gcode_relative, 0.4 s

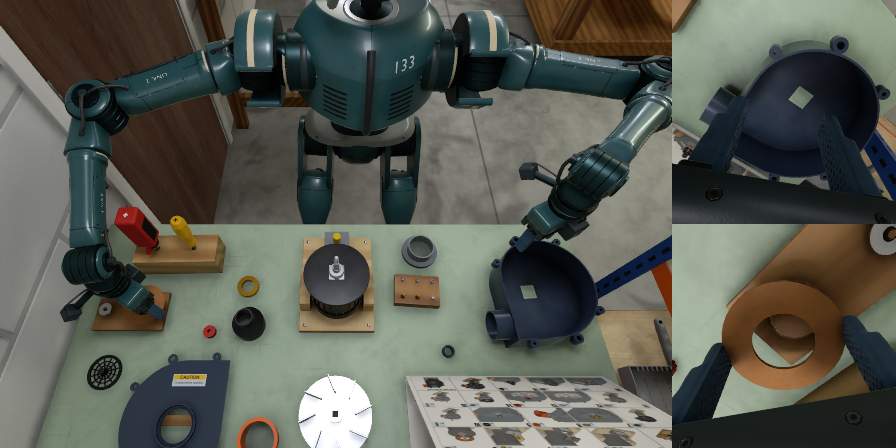R 457 -483 824, 0 0 -100, -49 -87 0, 86. L 362 330 969, 0 0 -100, -46 89 0, 55. Base. Camera 715 -49 1635, -50 -1 -87, -2 100 -1

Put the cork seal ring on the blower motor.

T1 G91 G1 X-6.8 Y76.2 Z43.4 A0.0 B0.0 C0.0 S76.5
T2 G91 G1 X-9.7 Y1.9 Z-23.8 A0.0 B0.1 C28.2 S30.3
